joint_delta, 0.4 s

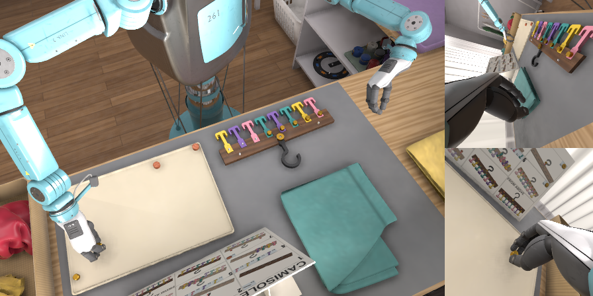R joints 64 105 -114 86 55 2 52, 246 -686 44, 0 0 -100, 88 -47 1, 8, tips 15 35 124, 24 56 126, 6 59 125. L joints 65 15 -38 49 85 -74 -107, 634 96 147, 44 -26 -86, 34 93 -11, 10, tips 15 -34 124, 21 -59 125, 4 -59 125. Torso joints 321. Base. Camera 651 -587 880, -34 35 -87, 77 63 -5

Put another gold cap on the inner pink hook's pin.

R766584376645387323503492t501507498i498495498m500496498 L500500500499500500500501t500500500i500500500m500500500
